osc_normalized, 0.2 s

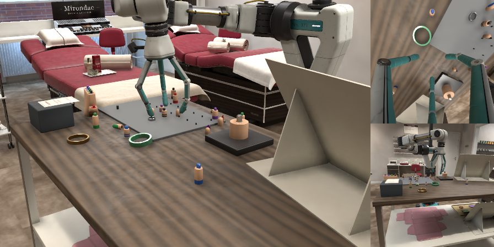R 585 -92 967, -10 1 -100, -99 7 10, 81, tips 0 -47 199, 41 24 199, -41 23 199. Base. Camera 1196 757 1285, -59 -74 -33, -78 63 -2

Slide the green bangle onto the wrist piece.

[0.144, -0.117, -0.047, 0.003, 0.023, 0.000, 0.04, 0.000, 0.000, 0.000, 0.000, 0.000, 0.000, 0.000, 0.000, 0.000, 0.000, 0.000, 0.000]
